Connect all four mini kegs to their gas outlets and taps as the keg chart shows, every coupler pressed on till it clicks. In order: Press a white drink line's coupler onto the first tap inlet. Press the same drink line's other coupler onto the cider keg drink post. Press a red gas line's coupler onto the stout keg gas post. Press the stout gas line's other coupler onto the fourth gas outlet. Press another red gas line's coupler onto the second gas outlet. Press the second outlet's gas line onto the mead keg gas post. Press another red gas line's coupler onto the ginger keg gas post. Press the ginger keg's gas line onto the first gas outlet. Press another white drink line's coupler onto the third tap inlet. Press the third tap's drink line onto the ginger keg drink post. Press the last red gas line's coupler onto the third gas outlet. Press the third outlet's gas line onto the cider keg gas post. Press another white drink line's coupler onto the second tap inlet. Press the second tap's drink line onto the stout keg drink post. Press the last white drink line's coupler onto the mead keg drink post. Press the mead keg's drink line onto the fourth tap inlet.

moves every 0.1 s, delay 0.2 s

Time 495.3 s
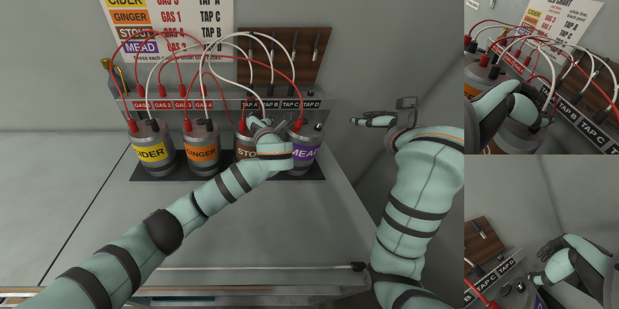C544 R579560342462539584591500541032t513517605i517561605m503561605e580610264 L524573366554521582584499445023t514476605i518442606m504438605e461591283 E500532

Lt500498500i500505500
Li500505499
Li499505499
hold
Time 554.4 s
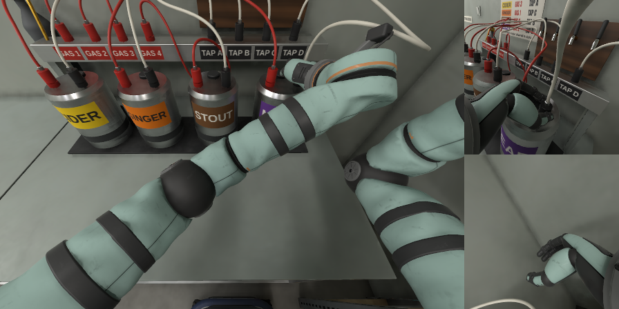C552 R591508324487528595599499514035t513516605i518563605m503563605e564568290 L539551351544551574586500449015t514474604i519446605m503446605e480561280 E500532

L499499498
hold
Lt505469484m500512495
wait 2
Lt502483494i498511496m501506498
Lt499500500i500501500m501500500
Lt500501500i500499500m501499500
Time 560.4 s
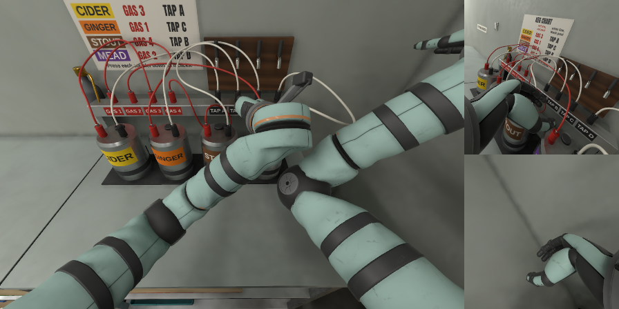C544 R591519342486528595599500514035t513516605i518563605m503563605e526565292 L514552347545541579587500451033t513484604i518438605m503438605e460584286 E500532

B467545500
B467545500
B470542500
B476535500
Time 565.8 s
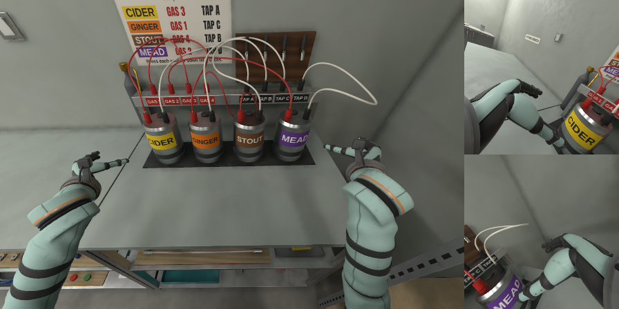C543 R570574336480531593598500521081t513489603i518589604m503589605e561623252 L411582334527533590596499472080t512511603i518414605m503411606e392617237 E500532

L497504500
hold
hold
hold
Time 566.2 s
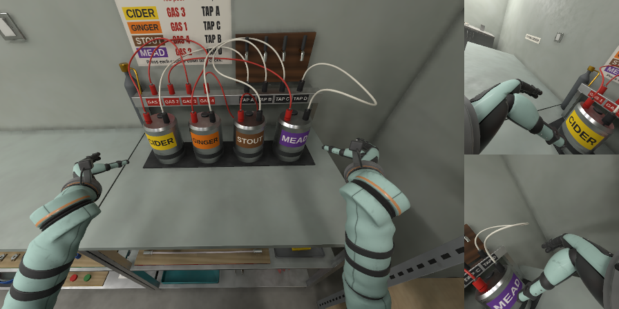C543 R569575336480531593598500521081t513489603i518589604m503589605e561623251 L411583334527533590596499472080t512511603i518414605m503411606e392617237 E500532

hold
hold
hold
hold
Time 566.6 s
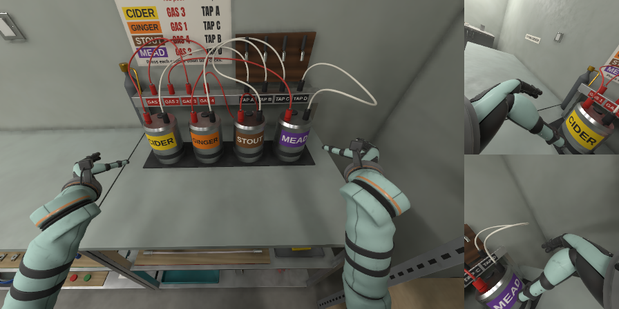C543 R569575336480531593598500521081t513489603i518589604m503589605e561623251 L411583334527533590596499472080t512511603i518414605m503411606e392617237 E500532

hold
hold
hold
hold
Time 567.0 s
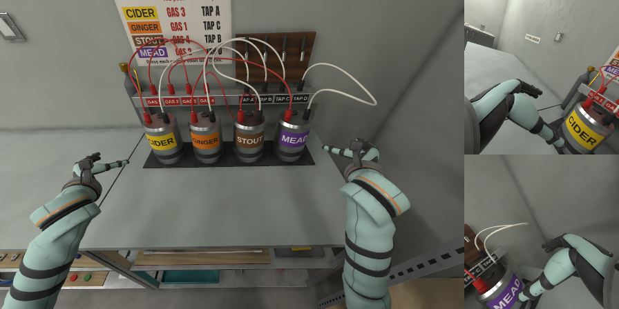C543 R569575336480531593598500521081t513489603i518589604m503589605e561623251 L411583334527533590596499472080t512511603i518414605m503411606e392617237 E500532

done
